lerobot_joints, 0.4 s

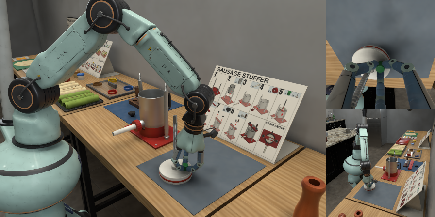R joints 53 39 93 12 53 69, 294 -396 50, -5 17 -98, -66 -75 -9, 10, tips 0 -14 144, 11 6 143, -10 5 143. Torso joints 277. Base. Camera -196 -913 566, 57 72 -40, 78 -62 -3
{"j1.pos": 53.2, "j2.pos": 39.4, "j3.pos": 93.1, "j4.pos": 11.8, "j5.pos": 53.1, "j6.pos": 69.3, "grip.pos": 7, "thumb_x.pos": 0.0, "thumb_y.pos": -14.2, "thumb_z.pos": 143.7, "index_x.pos": 11.3, "index_y.pos": 5.8, "index_z.pos": 142.7, "middle_x.pos": -10.5, "middle_y.pos": 5.4, "middle_z.pos": 143.1, "t1.pos": 277.0, "forward.pos": 0.0, "left.pos": 0.0, "turn_left.pos": 0.0}

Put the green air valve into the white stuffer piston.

{"j1.pos": 53.2, "j2.pos": 40.0, "j3.pos": 93.2, "j4.pos": 11.9, "j5.pos": 52.7, "j6.pos": 69.3, "grip.pos": 0, "thumb_x.pos": 1.0, "thumb_y.pos": 0.8, "thumb_z.pos": 135.2, "index_x.pos": -3.7, "index_y.pos": -2.6, "index_z.pos": 133.7, "middle_x.pos": 4.3, "middle_y.pos": -5.1, "middle_z.pos": 132.6, "t1.pos": 276.7, "forward.pos": 0.0, "left.pos": 0.0, "turn_left.pos": 0.0}
